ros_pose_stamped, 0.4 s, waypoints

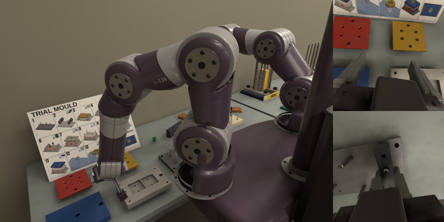R 430 -127 48, 0 0 -100, -1 -100 0, 26. L 422 315 96, 70 -10 -71, -14 -99 0, 94. Base. Camera -224 451 644, 76 -47 -44, -54 -84 -5
right_pose: {position: {x: 0.4301, y: -0.1266, z: 0.0481}, orientation: {x: -1.000, y: 0.004, z: 0.001, w: 0.002}}
right_gripper: {position: 0.0255}
left_pose: {position: {x: 0.4216, y: 0.3149, z: 0.0957}, orientation: {x: 0.921, y: -0.067, z: 0.382, w: 0.028}}
left_gripper: {position: 0.0940}
base: {forward: 0.0000, left: 0.0000, turn_left: 0.000}

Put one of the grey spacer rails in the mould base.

right_pose: {position: {x: 0.4314, y: -0.1271, z: 0.0455}, orientation: {x: -1.000, y: 0.004, z: 0.002, w: 0.001}}
right_gripper: {position: 0.0455}
left_pose: {position: {x: 0.4234, y: 0.3145, z: 0.0952}, orientation: {x: 0.921, y: -0.067, z: 0.382, w: 0.028}}
base: {forward: 0.0001, left: 0.0000, turn_left: 0.000}
